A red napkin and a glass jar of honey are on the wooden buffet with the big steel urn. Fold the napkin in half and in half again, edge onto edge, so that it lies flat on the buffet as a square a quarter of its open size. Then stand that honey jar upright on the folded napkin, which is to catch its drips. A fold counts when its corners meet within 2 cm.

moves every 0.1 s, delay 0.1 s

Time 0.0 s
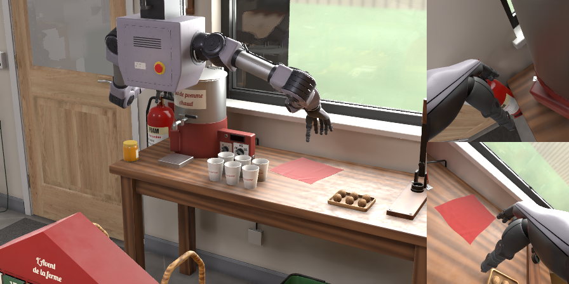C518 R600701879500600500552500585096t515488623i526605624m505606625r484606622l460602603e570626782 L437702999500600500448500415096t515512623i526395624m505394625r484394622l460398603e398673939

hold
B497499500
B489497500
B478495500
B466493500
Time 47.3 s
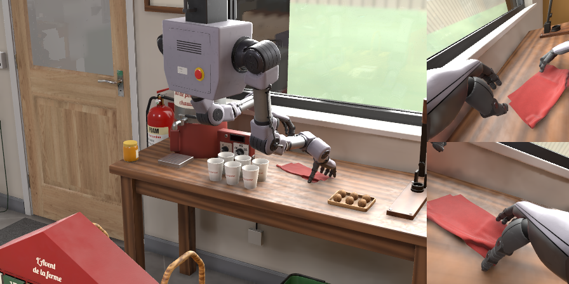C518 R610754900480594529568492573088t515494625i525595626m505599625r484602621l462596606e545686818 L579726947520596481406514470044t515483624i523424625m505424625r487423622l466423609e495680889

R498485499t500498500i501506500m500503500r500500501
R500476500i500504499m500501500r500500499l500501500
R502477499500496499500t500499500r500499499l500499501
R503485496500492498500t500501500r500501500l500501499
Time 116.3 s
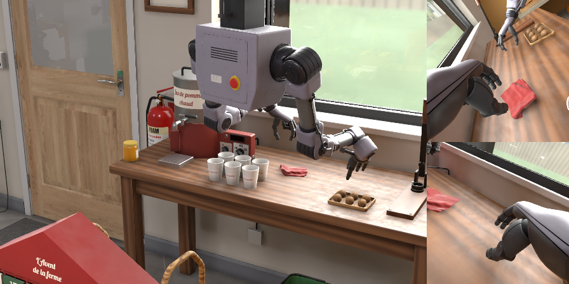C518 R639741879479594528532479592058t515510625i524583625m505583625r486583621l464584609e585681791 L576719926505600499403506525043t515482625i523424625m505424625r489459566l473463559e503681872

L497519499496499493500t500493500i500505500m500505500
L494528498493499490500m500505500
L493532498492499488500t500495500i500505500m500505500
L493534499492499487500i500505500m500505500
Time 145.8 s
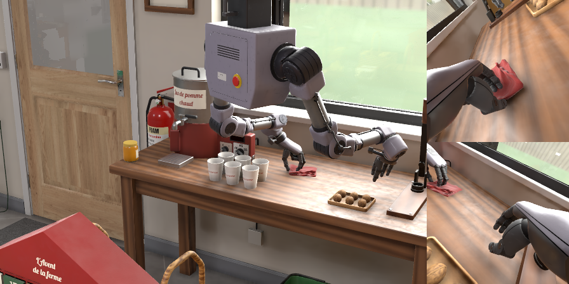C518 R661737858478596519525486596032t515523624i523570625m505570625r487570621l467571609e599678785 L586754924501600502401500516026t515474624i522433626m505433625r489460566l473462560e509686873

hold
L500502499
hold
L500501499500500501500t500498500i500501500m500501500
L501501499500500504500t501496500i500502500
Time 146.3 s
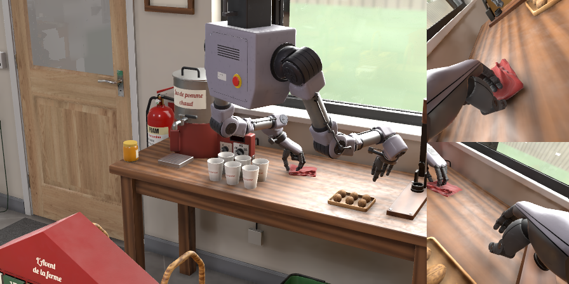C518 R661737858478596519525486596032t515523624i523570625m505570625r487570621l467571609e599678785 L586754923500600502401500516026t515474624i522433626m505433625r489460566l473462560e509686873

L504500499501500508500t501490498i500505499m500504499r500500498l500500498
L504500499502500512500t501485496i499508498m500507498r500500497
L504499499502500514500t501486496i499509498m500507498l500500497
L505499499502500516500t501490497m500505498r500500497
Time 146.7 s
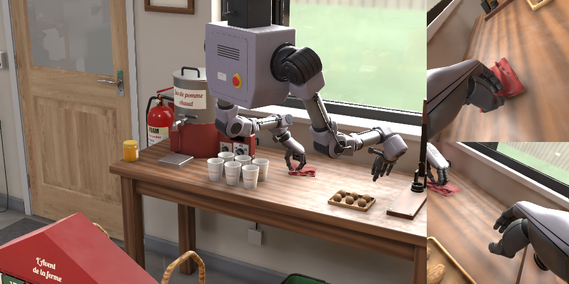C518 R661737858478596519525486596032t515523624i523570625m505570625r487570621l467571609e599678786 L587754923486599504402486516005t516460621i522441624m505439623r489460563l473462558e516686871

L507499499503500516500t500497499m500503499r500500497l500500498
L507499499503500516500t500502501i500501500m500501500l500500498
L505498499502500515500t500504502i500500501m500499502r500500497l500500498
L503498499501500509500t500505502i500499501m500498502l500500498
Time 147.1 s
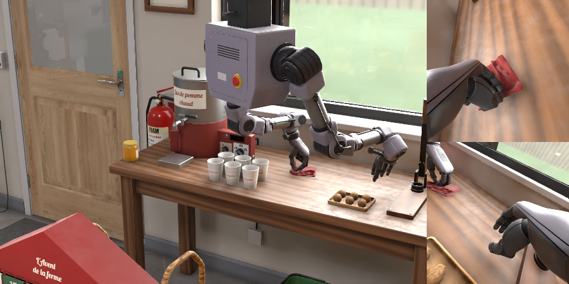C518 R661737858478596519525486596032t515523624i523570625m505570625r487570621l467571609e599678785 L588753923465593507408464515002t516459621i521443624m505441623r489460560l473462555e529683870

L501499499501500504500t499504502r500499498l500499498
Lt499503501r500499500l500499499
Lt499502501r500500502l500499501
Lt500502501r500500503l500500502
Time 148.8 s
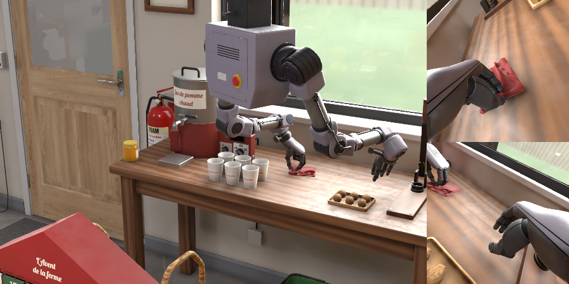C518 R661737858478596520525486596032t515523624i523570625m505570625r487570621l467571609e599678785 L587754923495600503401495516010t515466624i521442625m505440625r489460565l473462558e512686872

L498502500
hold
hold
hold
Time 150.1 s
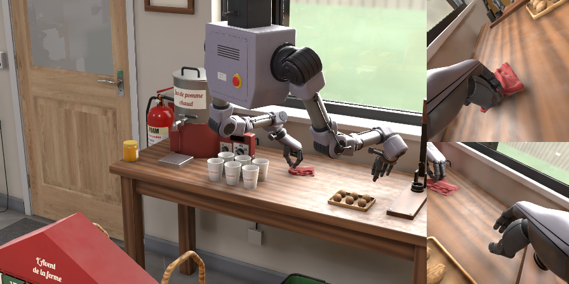C518 R661737858478596519525486596032t515523624i523570625m505570625r487570621l467571609e599678785 L584747924500600501401499516000t515457622i521444625m505446623r489460559l473462554e505686873

L481468504498502501500m500514493l500499498
L477469505498503503500r500499498l500499498
L474469506499504504500i498520491
L474471505498504504500t505469483m500514492r500499499l500499499
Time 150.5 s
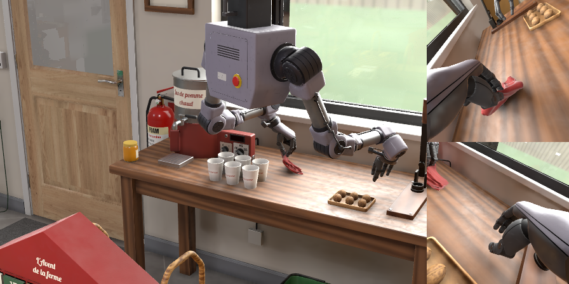C518 R661737858478596520525486596032t515523624i523570625m505570625r487570621l467571609e599678785 L573732926496600500402496520000t515457622i521444625m505446623r488458556l473461552e493683879

L477475505498503503500r500499499
L481480504499503503500l500499499
L489488502
hold
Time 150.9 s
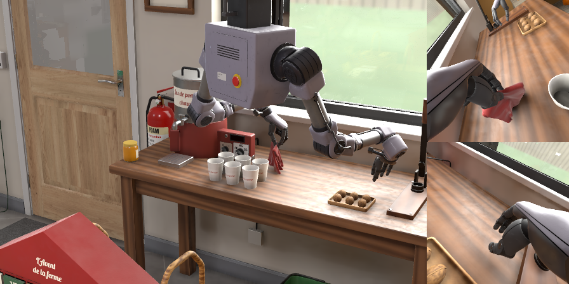C518 R661737858478596520525486596032t515523624i523570625m505570625r487570621l467571609e599678785 L567726927492600499403493523000t515457622i521444625m505446623r488457555l472460551e484678886

L500500500499500500500
hold
hold
hold
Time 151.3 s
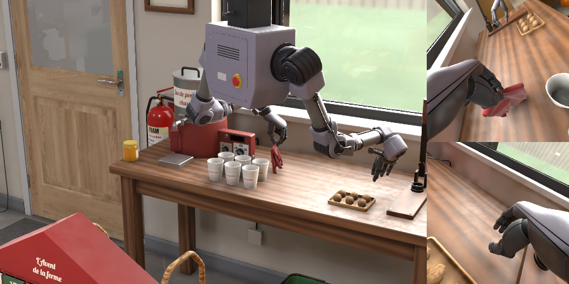C518 R661737858478596519525486596032t515523624i523570625m505570625r487570621l467571609e599678785 L567726927492600498403493524000t515457622i521444625m505446623r488457555l472460551e484677886

hold
hold
hold
hold
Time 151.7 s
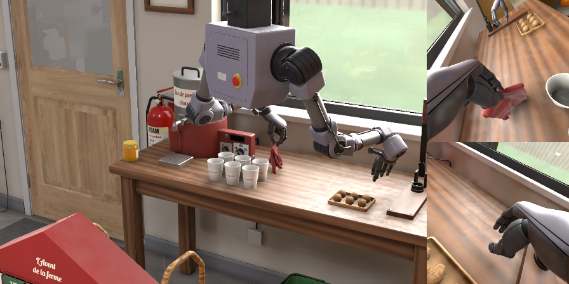C518 R661737858478596519525486596032t515523624i523570625m505570625r487570621l467571609e599678785 L567726927492600498403493524000t515457622i521444625m505446623r488457555l472460551e484677886

hold
hold
hold
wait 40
L502500500502500507500
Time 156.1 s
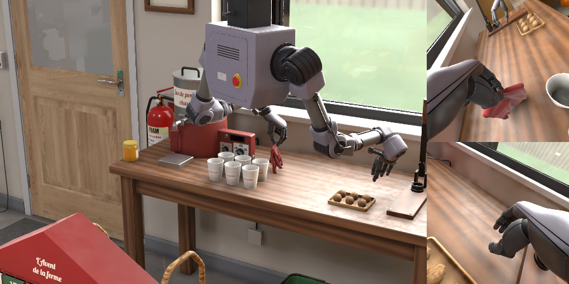C518 R661737858478596519525486596032t515523624i523570625m505570625r487570621l467571609e599678785 L567726927492600498403493524000t515457622i521444625m505446623r488457555l472460551e484677886

L505500500503500513500
L509500498504500517500
L509501498505500519500
L510501498505500520500
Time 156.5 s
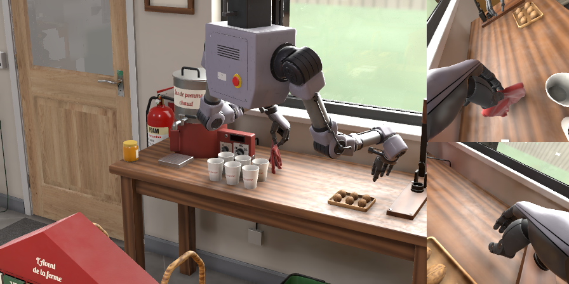C518 R661737858478596519525486596032t515523624i523570625m505570625r487570621l467571609e599678785 L568726927472596503407472523000t515457622i521444625m505446623r488457555l472460551e501683881

L511502497505500520500
L513502497505500519500
L513503496504500518500
L513504497504500517500
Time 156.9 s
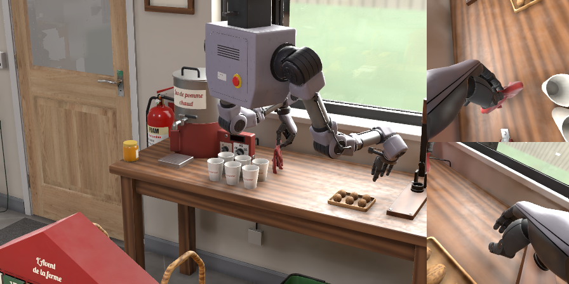C518 R661737858478596519525486596032t515523624i523570625m505570625r487570621l467571609e599678785 L573727926446584509418446519000t515457622i521444625m505446623r488457555l472460551e522684874

L512504497504501515500
L508502498503501510500
hold
L500500500
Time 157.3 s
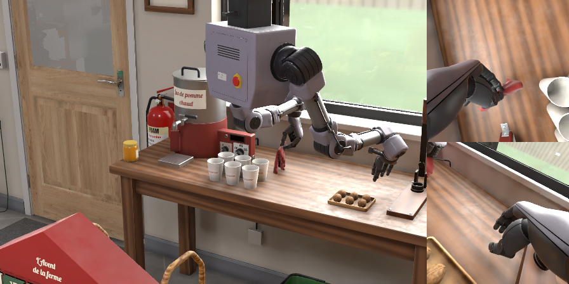C518 R661737858478596519525486596032t515523624i523570625m505570625r487570621l467571609e599678785 L575727925437577511425436518000t515457622i521444625m505446623r488457555l472460551e533682871

hold
hold
hold
hold
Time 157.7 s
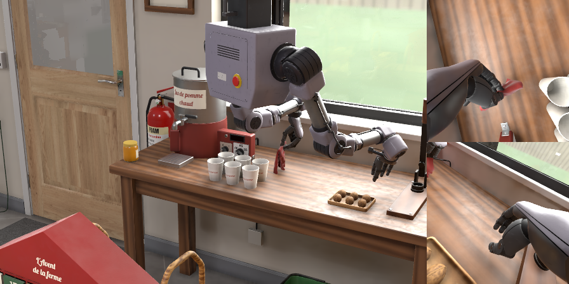C518 R661737858478596519525486596032t515523624i523570625m505570625r487570621l467571609e599678785 L575727925437577512425436518000t515457622i521444625m505446623r488457555l472460551e533682871

hold
hold
hold
hold
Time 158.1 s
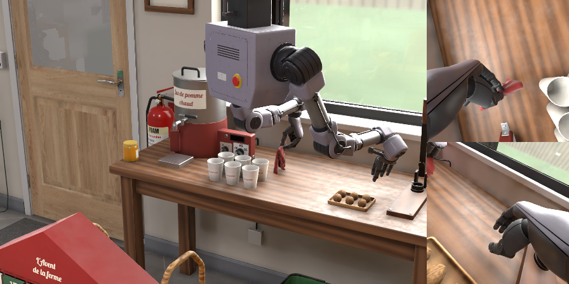C518 R661737858478596519525486596032t515523624i523570625m505570625r487570621l467571609e599678786 L575727925437577512425436518000t515457622i521444625m505446623r488457555l472460551e533682871

hold
hold
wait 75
L506503499500500501500
L512507497
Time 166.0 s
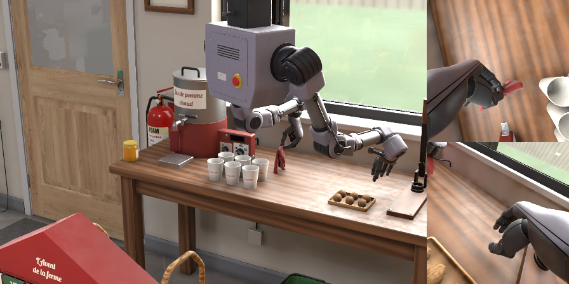C518 R661737858478596519525486596032t515523624i523570625m505570625r487570621l467571609e599678786 L575727925437577512425436518000t515457622i521444625m505446623r488457555l472460551e534681871

L518509496500500501500
L519508495
L520507495501500501500
L521507495
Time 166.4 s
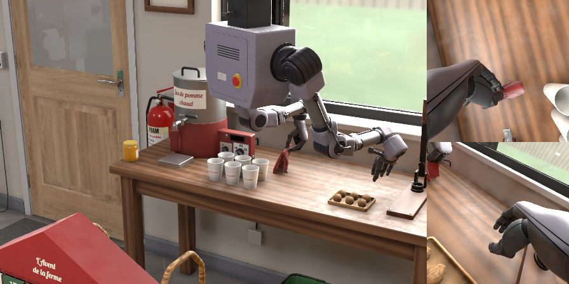C518 R661737858478596519525486596032t515523624i523570625m505570625r487570621l467571609e599678785 L582731923436576511427435518000t515457622i521444625m505446623r488457555l472460551e541679870

L521508495500500499500
L520509495500500498500
L517510496500500498500
L515510496500500498500
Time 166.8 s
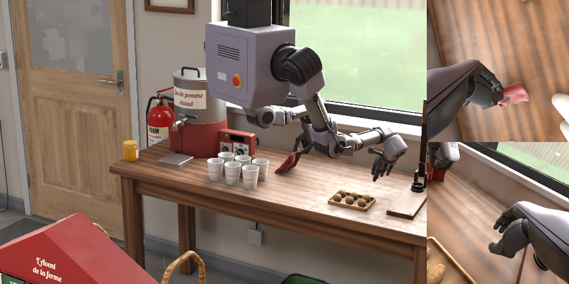C518 R661737858478596519525486596032t515523624i523570625m505570625r487570621l467571609e599678786 L591734921436576512426435518000t515457622i521444625m505446623r488457555l472460551e547676869

L509506498
hold
hold
hold
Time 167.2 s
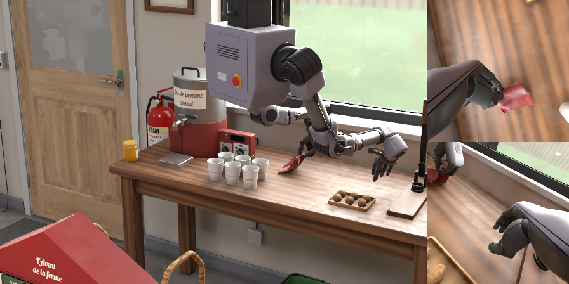C518 R661737858478596519525486596032t515523624i523570625m505570625r487570621l467571609e599678785 L594736921437577512425436518000t515457622i521444625m505446623r488457555l472460551e549675869

hold
hold
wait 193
L504499500495496501500
L508498501490492503500
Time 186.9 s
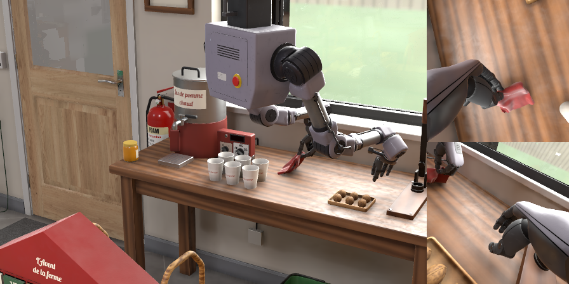C518 R661737858478596519525486596032t515523624i523570625m505570625r487570621l467571609e599678786 L594736920437577511425436518000t515457622i521444625m505446623r488457555l472460551e549674870

L511496502487489503500
L511496501487489501500
L510499499489492499500
L510501499492494497500
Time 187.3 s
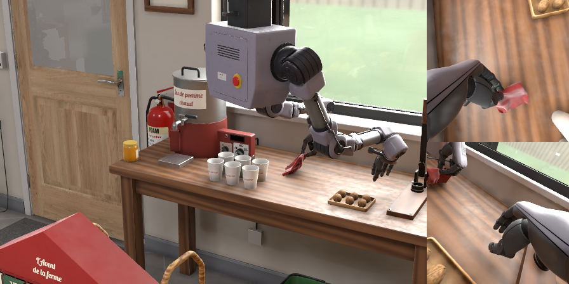C518 R661737858478596519525486596032t515523624i523570625m505570625r487570621l467571609e599678785 L598735920435575486424437519000t515457622i521444625m505446623r488457555l472460551e556665880

L507501499
hold
hold
hold
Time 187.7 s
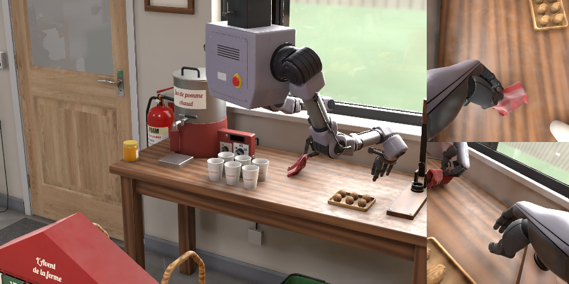C518 R661737858478596519525486596032t515523624i523570625m505570625r487570621l467571609e599678785 L600736919437576482422440519000t515457622i521444625m505446623r488457555l472460551e557663882

hold
L500500500499500500500
hold
hold
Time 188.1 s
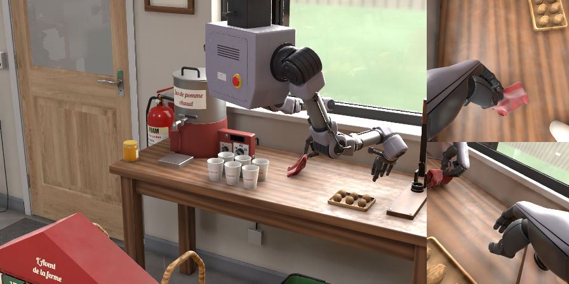C518 R661737858478596519525486596032t515523624i523570625m505570625r487570621l467571609e599678786 L600736919437575481422440519000t515457622i521444625m505446623r488457555l472460551e557663882

hold
hold
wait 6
L503504500505504498500
L506507501510508495500
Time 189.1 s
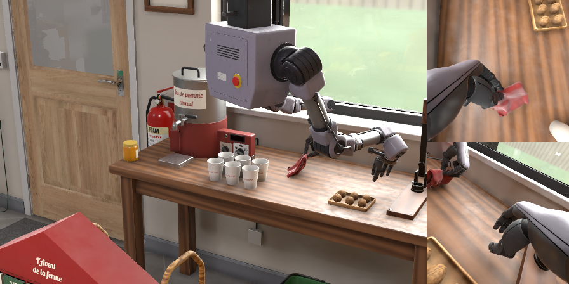C518 R661737858478596520525486596032t515523624i523570625m505570625r487570621l467571609e599678785 L600736920437576485422440519000t515457622i521444625m505446623r488457555l472460551e557664881

L507510500513510493500
L508512501513510493500
L510515501511508493500
L512517501510507493500
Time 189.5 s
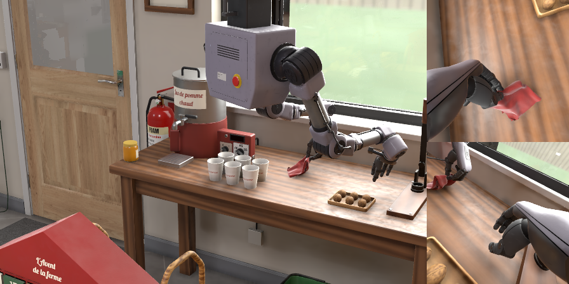C518 R661737858478596519525486596032t515523624i523570625m505570625r487570621l467571609e599678786 L604741921445583506419445520000t515457622i521444625m505446623r488457555l472460551e554669874

L512518501507505493500
L512519500504504494500
L512518500502502494500
L511516499500501495500
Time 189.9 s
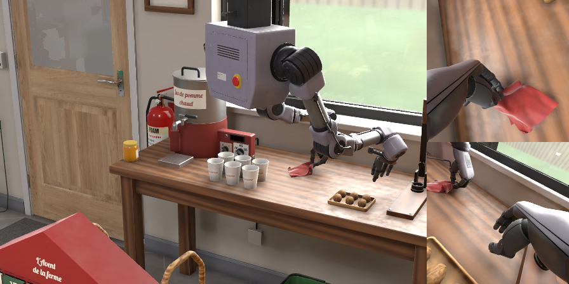C518 R661737858478596519525486596032t515523624i523570625m505570625r487570621l467571609e599678785 L609749921452587515416450521000t515457622i521444625m505446623r488457555l472460551e556669873

L508512499500500496500
L505508499500500497500
L503504499
hold
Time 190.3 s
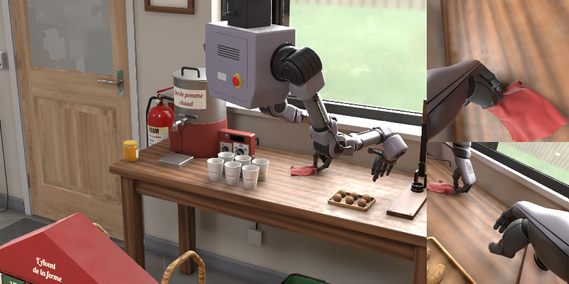C518 R661737858478596519525486596032t515523624i523570625m505570625r487570621l467571609e599678785 L612753921456589514414454521000t515457622i521444625m505446623r488457555l472460551e558667874

hold
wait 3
Lt504473485i499518492m500512493r500500501l500500501
Lt502488494i499508496m500504497r500502505l500501504
Lt500506501i500497499m500494501r500500507
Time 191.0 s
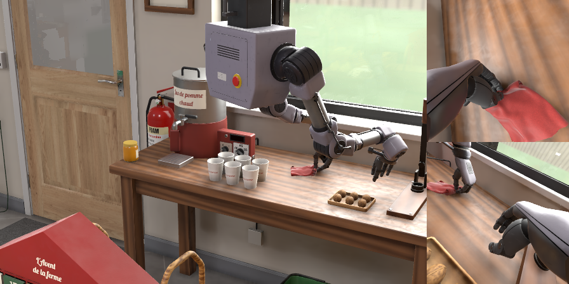C518 R661737858478596519525486596032t515523624i523570625m505570625r487570621l467571609e599678786 L612753921456589514414454521000t515457622i521444625m505446623r488458557l472460552e558667874

Lt500513502i501493500m500491502r500502508l501503506
Lt500515502i501492500m500490502r500501506l500502506
Lt500510502i501494501m500494501
Lt500503500i500498500m500498500
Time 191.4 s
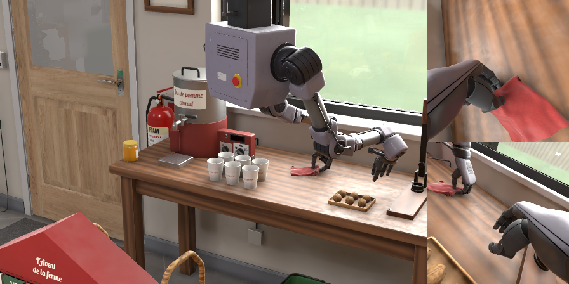C518 R661737858478596519525486596032t515523624i523570625m505570625r487570621l467571609e599678786 L612753921456589514414454521019t515470624i522436625m505436625r489460565l473463559e558667874

Lm500501500
L503497499500500499500t499500500m500499500
L508490498t500501500i500499500m500499500
L509484498498499497500t500502500i500497500m500497500
L506480500496499492500t500502500m500498500
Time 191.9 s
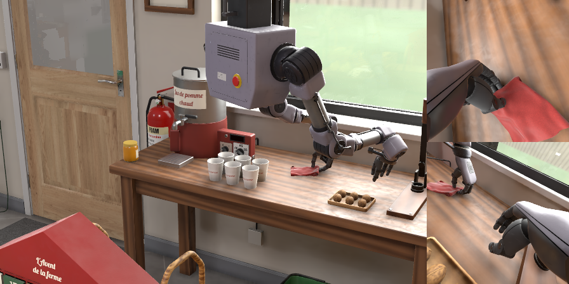C518 R661738858478596519525486596032t515523624i523570625m505570625r487570621l467571609e599678785 L614750920457589514413455521021t515471624i522436625m505435625r489459566l473463560e557667873

L498479503495499488500t500504500i500496500m500497500
L491475506494499485500
L486473512493499484500t500503500i500497500m500497500
L480472519492499483500t500502500
